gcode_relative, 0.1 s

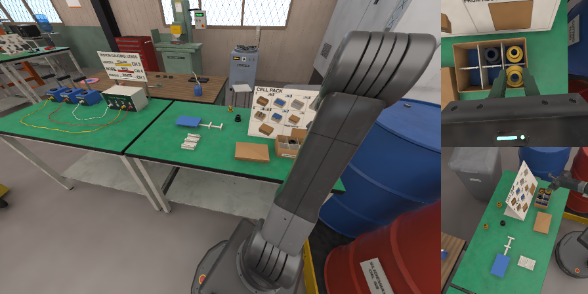R 630 28 127, 37 18 -91, 44 -90 0, 27. Base. Camera -102 50 602, 59 44 -68, 60 -80 0

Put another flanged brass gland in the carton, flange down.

G91 G1 X-0.5 Y-0.3 Z-7.4 A0.0 B0.0 C0.0 S0.0
